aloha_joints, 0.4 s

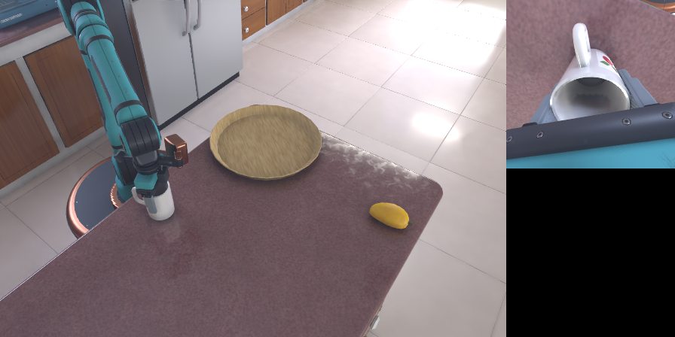R joints 24 -12 118 0 75 -55, 481 -189 63, 0 0 -100, -50 86 0, 79. Camera 1150 -595 901, -44 55 -71, 79 61 -2
[0.422, -0.211, 2.054, 0.001, 1.302, -0.951, 0.71]

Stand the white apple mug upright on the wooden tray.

[0.422, -0.219, 1.988, 0.003, 1.376, -0.952, 0.62]
